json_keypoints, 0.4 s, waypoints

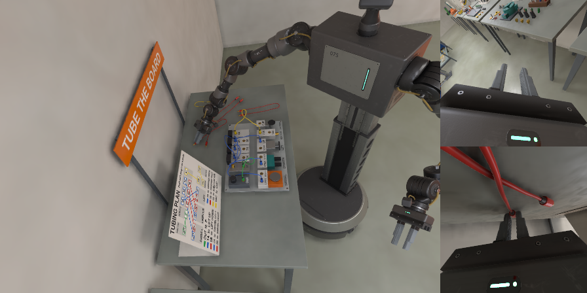R 565 -624 878, 77 3 -64, -4 100 0, 11. L 449 467 1086, 86 24 -45, -8 -81 -59, 28. Base. Camera 978 402 2083, -31 -56 -77, -74 65 -18
{"right": {"points": [473.2, -628.1, 955.4, 565.7, -640.1, 878.3, 564.4, -608.7, 878.3]}, "left": {"points": [345.5, 438.0, 1140.2, 446.9, 447.0, 1072.2, 450.9, 486.1, 1100.6]}, "base": [0.0, 0.0, 0.000]}

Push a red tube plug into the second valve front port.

{"right": {"points": [467.6, -614.6, 1008.9, 562.8, -627.6, 936.4, 567.1, -608.8, 941.5]}, "left": {"points": [346.4, 438.8, 1141.2, 447.5, 447.6, 1072.9, 451.5, 486.9, 1101.1]}, "base": [0.0, -0.1, 0.000]}
